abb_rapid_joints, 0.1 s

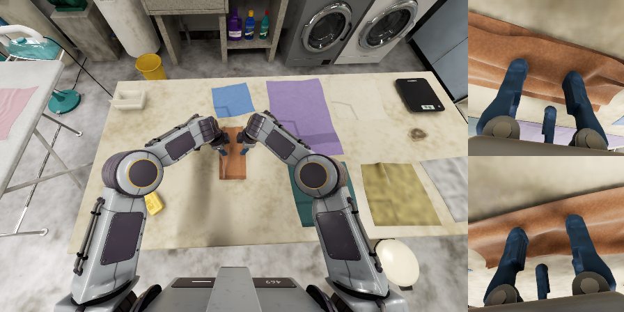R joints 99 -5 44 48 42 -43 -114, 502 -38 860, -1 24 -97, -100 -7 0, 40. L joints 105 -2 36 61 27 -40 -94, 496 45 861, 2 -25 -97, 100 7 0, 37. Torso joints 464. Base. Head 0 69. Camera 216 0 1481, 36 0 -93, 0 -100 0
T_ROB_R: MoveAbsJ [98.9,-4.6,44.5,48.0,42.1,-43.1,-114.3], vmax, fine, tool0;
T_ROB_R: g_MoveTo 39.6;
T_ROB_L: MoveAbsJ [105.1,-1.9,36.3,60.8,27.3,-39.8,-93.6], vmax, fine, tool0;
T_ROB_L: g_MoveTo 36.9;
Set_torso [464.0];
Set_base [0.0,0.0,0.0];
Set_head [0.1,68.8];

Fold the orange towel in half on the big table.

T_ROB_R: MoveAbsJ [98.6,-4.7,44.4,47.7,42.1,-43.2,-114.1], vmax, fine, tool0;
T_ROB_L: MoveAbsJ [104.7,-2.3,35.9,60.3,27.2,-39.9,-93.8], vmax, fine, tool0;
Set_base [0.1,0.2,0.0];
